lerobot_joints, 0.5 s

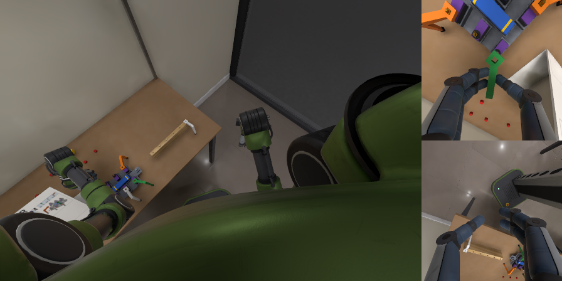R joints 0 -23 144 -16 -91 -158, 317 -246 319, -13 2 -99, -88 45 12, 25, tips 0 -22 146, 12 21 147, -12 21 147. L joints 35 12 77 -32 -104 -64, 410 511 133, 8 -1 -100, -90 44 -8, 8, tips 0 13 145, 12 -11 146, -12 -12 146. Torso joints 845. Base. Camera 87 -16 1006, 36 -12 -93, -32 -95 0
{"right_j1.pos": -0.3, "right_j2.pos": -23.3, "right_j3.pos": 143.9, "right_j4.pos": -16.0, "right_j5.pos": -91.2, "right_j6.pos": -158.2, "right_grip.pos": 20, "right_thumb_x.pos": 0.0, "right_thumb_y.pos": -21.6, "right_thumb_z.pos": 145.6, "right_index_x.pos": 11.5, "right_index_y.pos": 20.6, "right_index_z.pos": 147.1, "right_middle_x.pos": -11.5, "right_middle_y.pos": 20.7, "right_middle_z.pos": 147.0, "left_j1.pos": 35.0, "left_j2.pos": 11.7, "left_j3.pos": 77.1, "left_j4.pos": -32.0, "left_j5.pos": -104.3, "left_j6.pos": -64.1, "left_grip.pos": 6, "left_thumb_x.pos": 0.0, "left_thumb_y.pos": 13.1, "left_thumb_z.pos": 145.0, "left_index_x.pos": 11.5, "left_index_y.pos": -11.0, "left_index_z.pos": 146.5, "left_middle_x.pos": -11.5, "left_middle_y.pos": -12.1, "left_middle_z.pos": 146.1, "t1.pos": 845.0, "forward.pos": 0.0, "left.pos": 0.0, "turn_left.pos": 0.0}

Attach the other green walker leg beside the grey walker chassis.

{"right_j1.pos": -0.3, "right_j2.pos": -23.3, "right_j3.pos": 143.9, "right_j4.pos": -16.0, "right_j5.pos": -91.2, "right_j6.pos": -158.2, "right_grip.pos": 20, "right_thumb_x.pos": 0.0, "right_thumb_y.pos": -22.0, "right_thumb_z.pos": 145.1, "right_index_x.pos": 11.5, "right_index_y.pos": 20.5, "right_index_z.pos": 147.3, "right_middle_x.pos": -11.5, "right_middle_y.pos": 20.7, "right_middle_z.pos": 147.2, "left_j1.pos": 34.9, "left_j2.pos": 13.5, "left_j3.pos": 69.8, "left_j4.pos": -33.2, "left_j5.pos": -99.7, "left_j6.pos": -64.0, "left_grip.pos": 0, "left_thumb_x.pos": 0.0, "left_thumb_y.pos": 4.5, "left_thumb_z.pos": 142.3, "left_index_x.pos": 11.5, "left_index_y.pos": -3.6, "left_index_z.pos": 143.3, "left_middle_x.pos": -11.5, "left_middle_y.pos": -6.6, "left_middle_z.pos": 143.9, "t1.pos": 845.0, "forward.pos": -0.1, "left.pos": -0.1, "turn_left.pos": 0.0}
